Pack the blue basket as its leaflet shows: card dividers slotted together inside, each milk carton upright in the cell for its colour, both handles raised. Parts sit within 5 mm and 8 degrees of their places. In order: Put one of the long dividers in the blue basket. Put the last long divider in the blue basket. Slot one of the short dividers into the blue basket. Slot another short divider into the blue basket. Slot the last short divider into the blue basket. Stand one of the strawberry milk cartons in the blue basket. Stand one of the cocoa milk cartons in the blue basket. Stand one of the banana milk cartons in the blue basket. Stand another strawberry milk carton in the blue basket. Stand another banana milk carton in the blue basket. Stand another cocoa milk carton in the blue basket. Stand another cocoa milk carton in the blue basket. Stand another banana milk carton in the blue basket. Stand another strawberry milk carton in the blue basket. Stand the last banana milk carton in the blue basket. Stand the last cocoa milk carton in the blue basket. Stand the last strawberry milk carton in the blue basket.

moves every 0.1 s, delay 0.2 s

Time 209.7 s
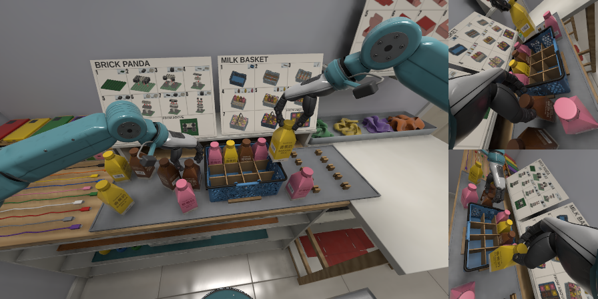C544 R546562339500600500420500560021t515530624i522565625m504567625e619540285 L473594330501600500422501438044t515483624i521424626m504424626e394554274

R486501502
R490504502
R495505500
R498505499
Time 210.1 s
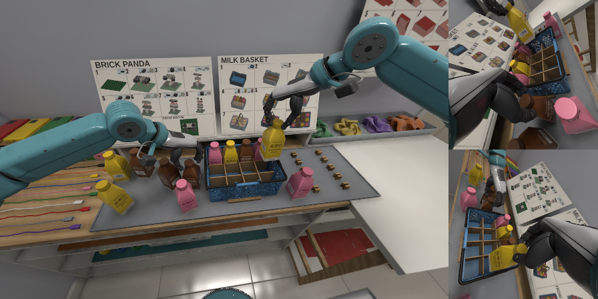C544 R539562340501600500419500558021t515530624i522565625m504567625e615540290 L473594330501600500422501438044t515483624i521424626m504424626e394554274

R500503500m501488495
hold
hold
hold
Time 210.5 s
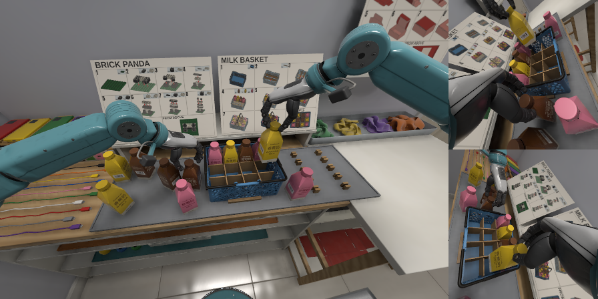C544 R538564340500600501419500558021t515530624i522565625m504567625e615541290 L473594330501600500422501438044t515483624i521424626m504424626e394554274

R500501500
R500504500500501500500
R500506500501502500500
R500507500501503499500
R500508500501503499500
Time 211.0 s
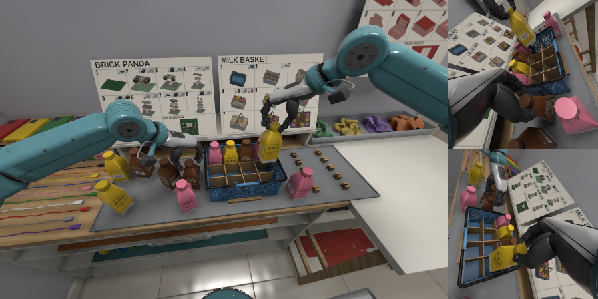C544 R538565340500600501419500559021t515530624i522565625m504567625e615541290 L473594330501600500422501438044t515483624i521424626m504424626e394554274

R500509500
R500510501501501500500
R500510501
R499510501
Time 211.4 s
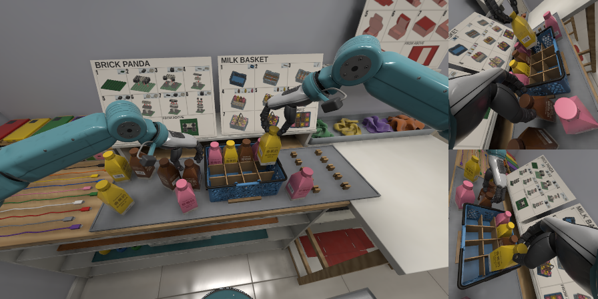C544 R538569341501600502421500561021t515530624i522565625m504567625e615542289 L473594330501600500422501438044t515483624i521424626m504424626e394554274

R499510500
R499509500
R499507500
R499505500
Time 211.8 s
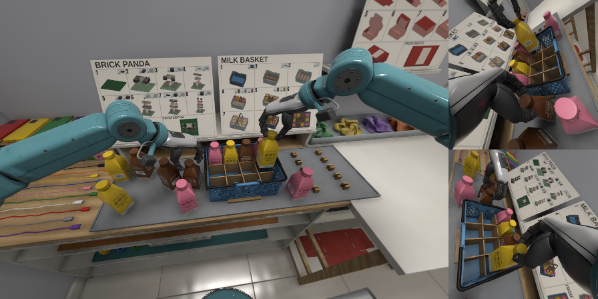C544 R538574341501600502421500562021t515530624i522565625m504567625e616544289 L473594330501600500422501438044t515483624i521424626m504424626e394554274

R500503499
hold
hold
hold
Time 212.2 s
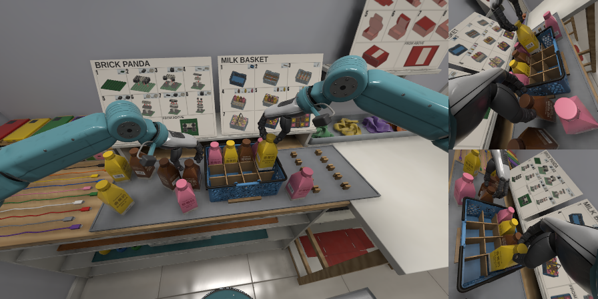C544 R537576341501600502421499562021t515530624i522565625m504567625e616545289 L473594330501600500422501438044t515483624i521424626m504424626e394554274

R500500500t501527490
R500501500500499500500
R500502499
R500503499
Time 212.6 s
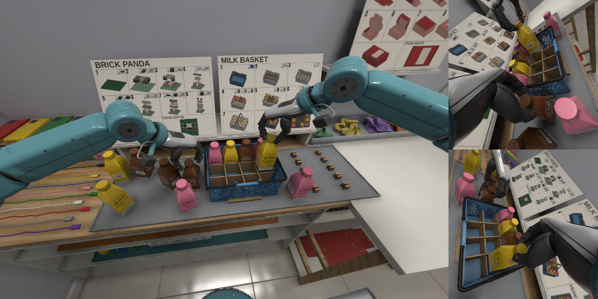C544 R538576341501600502421499562021t515530624i522565625m504567625e616545288 L473594330501600500422501438044t515483624i521424626m504424626e394554274

R500504500
R500504501
R500504500
R500504500
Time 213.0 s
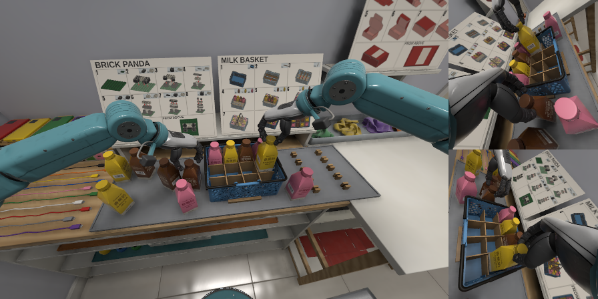C544 R538578341501600502421500561021t515529624i522565625m504567625e616546288 L473594330501600500422501438044t515483624i521424626m504424626e394554274

hold
R500500500
hold
hold
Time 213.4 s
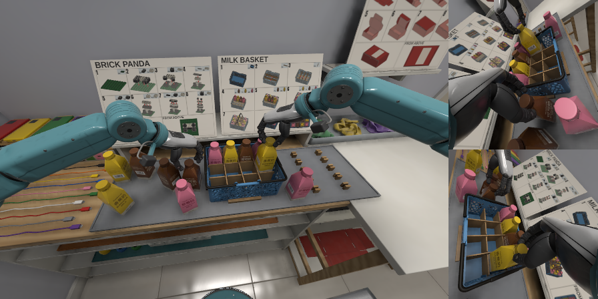C544 R538580341501600502421500561021t515529624i522565625m504567625e616546288 L473594330501600500422501438044t515483624i521424626m504424626e394554274

hold
R500502500
R500504500
R501507500
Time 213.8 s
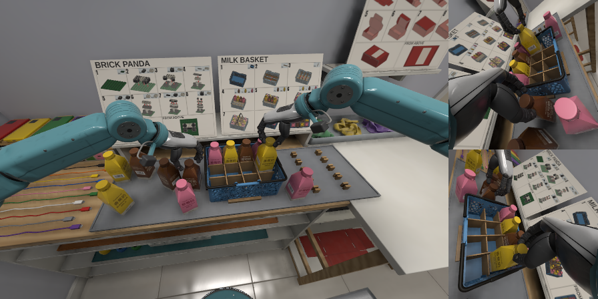C544 R538580341501600502421500561021t515529624i522565625m504567625e616546288 L473594330501600500422501438044t515483624i521424626m504424626e394554274

R501509500
R500511500
R499512500
R499513500
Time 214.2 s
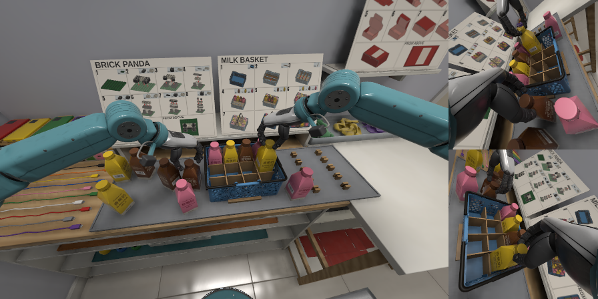C544 R538583341501600502421499561021t515529624i522565625m504567625e617547288 L473594330501600500422501438044t515483624i521424626m504424626e394554274

R500513499
R501512499
R501509499
R501506499
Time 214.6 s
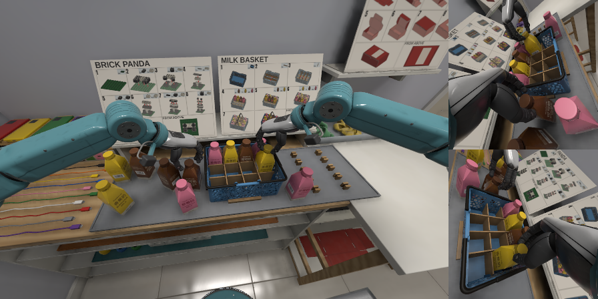C544 R538589341501600502421500561021t515529624i522565625m504567625e617549287 L473594330501600500422501438044t515483624i521424626m504424626e394554274

R500504499
hold
hold
hold
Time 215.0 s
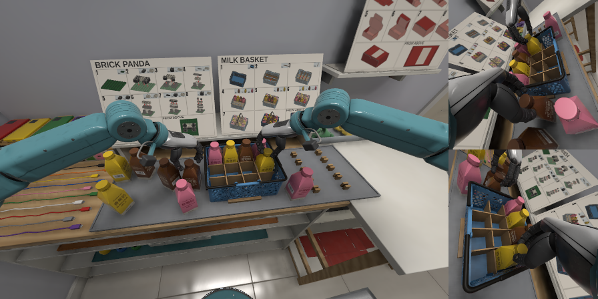C544 R538592340501600502421500561021t515529624i522565625m504567625e617550286 L473594330501600500422501438044t515483624i521424626m504424626e394554274

R500500500t501514496i499491498m500493498
Rt501500500i500499500m500499500
Rt500499500i500501500m500501500
Rt500499500i500502500m500502500
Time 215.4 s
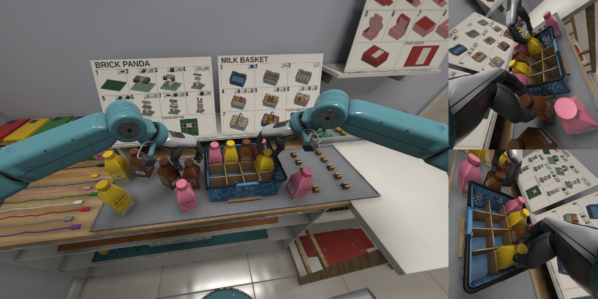C544 R538592340501600502421499561022t515529624i522565625m504567625e617551286 L473594330501600500422501438044t515483624i521424626m504424626e394554274

Rt500499500i500502500m500502500
Rt500498500i500503500m500503500
Rt500490500i500509500m500508500
Ri499509500
Rt500493500i499506500m500504500
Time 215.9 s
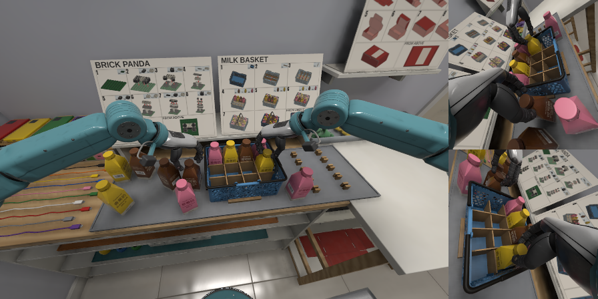C544 R538592340501600502421499561029t515526624i522569625m504571626e617551286 L473594330501600500422501438044t515483624i521424626m504424626e394554274

hold
hold
hold
Rm500500499
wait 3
R500491500t500499500i500501500m500501500 L499501500
R500482499e500490501 L499501501
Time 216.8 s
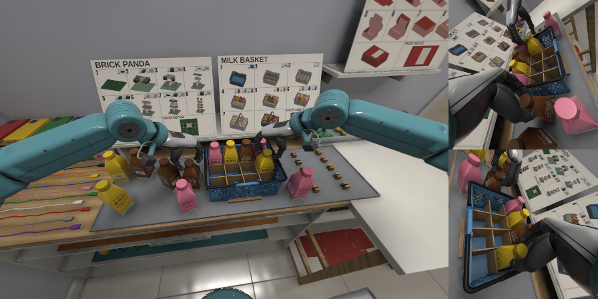C544 R538592340501600502421499561044t515517625i521576625m504576625e617551286 L473594330501600500422501438044t515483624i521424626m504424626e394554274

R501474498
R505471495 L500500500
R518478486499500500500
R530488478
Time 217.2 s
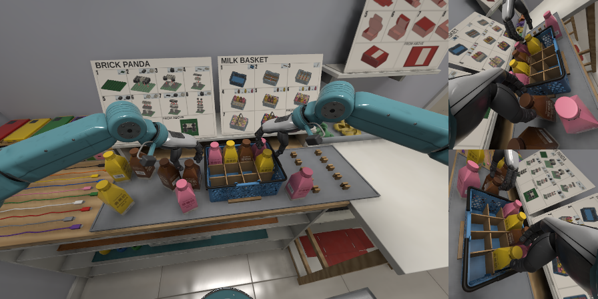C544 R538586340501600503421499561046t515516625i521577625m504577625e618548287 L472594331501600500421501438044t515483624i521424626m504424626e394555274

R538494473499500501500
R539497472
R539501472498500500500
R537505474498500500500
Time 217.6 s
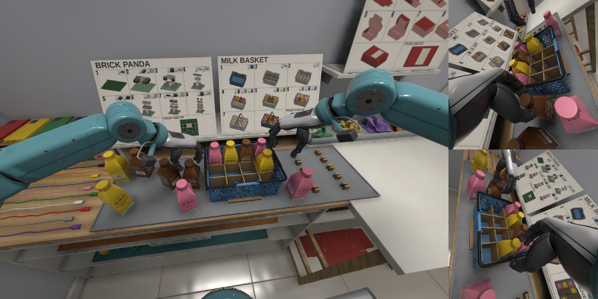C544 R549580332501600502421499561046t515516625i521577625m504577625e626544276 L472594330501600500421501438044t515483624i521424626m504424626e394555274

R525515483
R512524493
R504525498
R502520499
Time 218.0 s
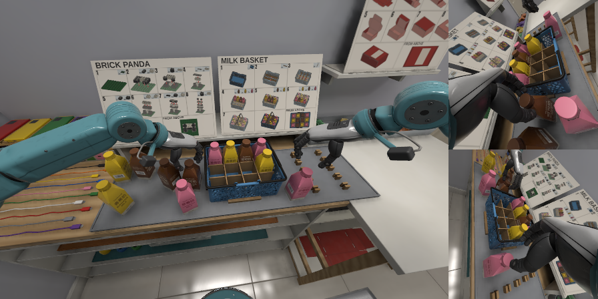C544 R563582322500600501421500561046t515516625i521577625m504577625e633541257 L472594331501600500421501438044t515483624i521424626m504424626e394555275

R501513499
R501508500
R500507501
R500508501
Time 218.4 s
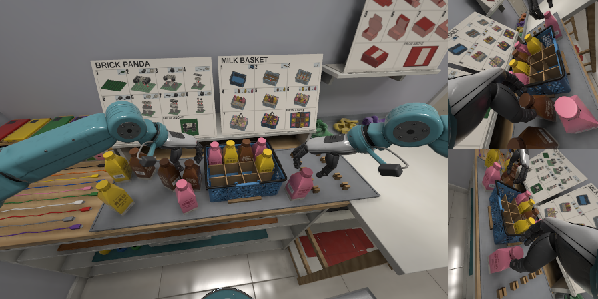C544 R564591321500600500421500561046t515516625i521577625m504577625e634541256 L472594330501600500422501438044t515483624i521424626m504424626e394555274

R500507501
R500504501
R500502500
hold
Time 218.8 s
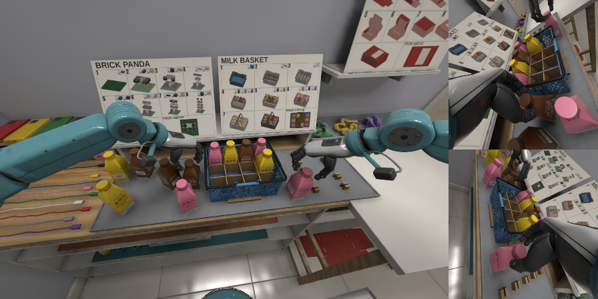C544 R565594321500600500421500561046t515516625i521577625m504577625e634541256 L472594330501600500422501438044t515483624i521424626m504424626e394555274

hold
hold
L499501500t500495500i500506500m500506500
hold
Lt500495500i500506500m500506500
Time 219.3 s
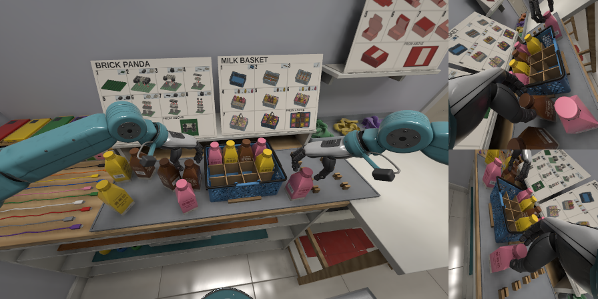C544 R565594321500600500421500561046t515516625i521577625m504577625e634541256 L472594330501600500421501438044t515483624i521424626m504424626e394555274

Lt500496500i500506500m500506500
Lt500496500i500506500m500506500
Lt500496500i500506500m500506500
Lt500496500i500501499m500506499
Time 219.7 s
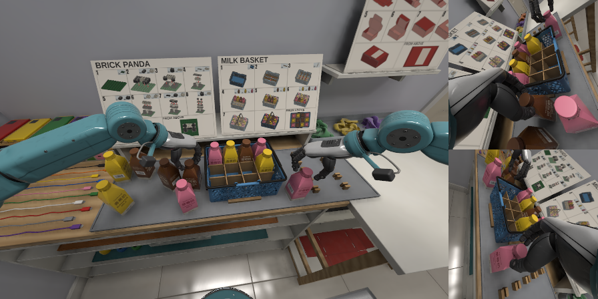C544 R565594321500600500421500561046t515516625i521577625m504577625e634541256 L472595330501600500421501438030t515477624i521432626m504432626e394555274

Lt500496499i500505499m500502499
L500500500t501485496i499511496m500505497
L499496500t502479494i499516496m500507497
L498490500i499515495
L498482500t502478494i499516495m501507498
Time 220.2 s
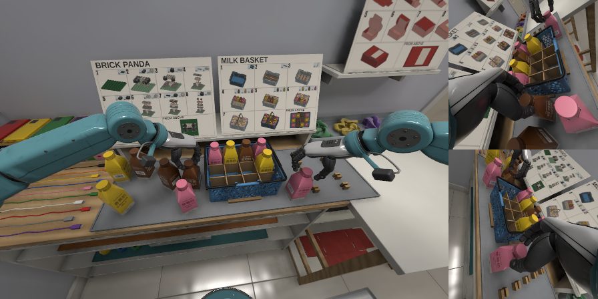C544 R565594321500600500421500561046t515516625i521577625m504577625e634541256 L472595331501600500422501438025t515475624i521434626m504436625e394555274

L499476500t502475492i499518494m501507497
L500472500t503472490i499520493m501508497
L501470499t503471489m501509496
L501470500
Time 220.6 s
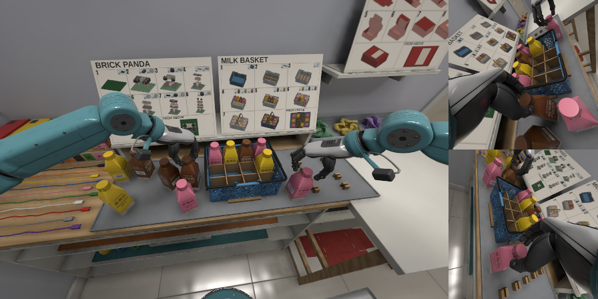C544 R565594321500600500421500561046t515516625i521577625m504577625e634541256 L471588331501600500422501438023t515474624i521435626m504437625e394552275

L500470501t503472490i500521492e503482503
L500471500e502482502
L500472499
L499475498
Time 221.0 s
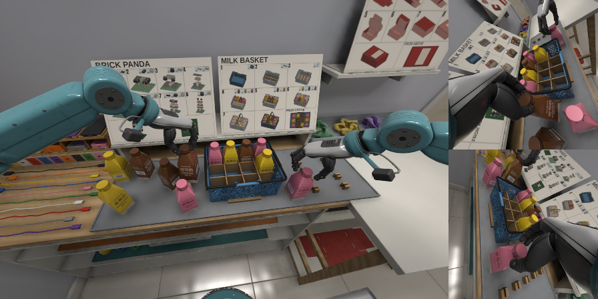C544 R565594321500600500421500561046t515516625i521577625m504577625e634541256 L472576331501600500422501438022t515473624i521435626m504436625e395546276

L499477499
L500483500
L502488501
L505493501
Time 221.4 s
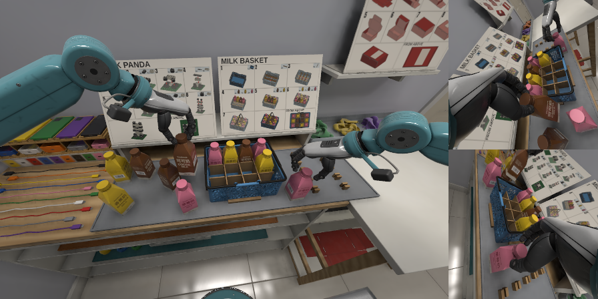C544 R565595322500600500421500561046t515516625i521577625m504577625e634541256 L471566330501600500422501438022t515473624i523435626m504437625e395540277

L508497501
L513500502500499500500
L518500503500498500500
L522500504500498500500
